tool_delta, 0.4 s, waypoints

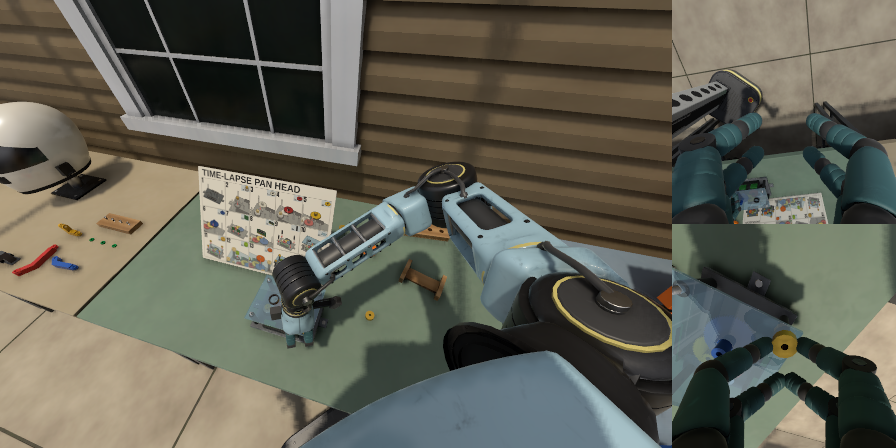R -89 589 195, -11 99 -3, 22 0 -98, 18, tips 19 -16 130, 19 18 131, -19 7 127, -19 -6 127. L -500 304 -155, 0 100 0, -91 0 42, 40, tips 19 28 131, 19 -28 131, -19 -28 131, -19 27 131. Base. Head -30 48. Camera 676, 0 74 67, 100 0 0

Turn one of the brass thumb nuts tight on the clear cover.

R506485499513500607485t500509497i498480492m500495498r500505498 L500500500500500500501t500500500i500500500m500500500r500501500 B500500500
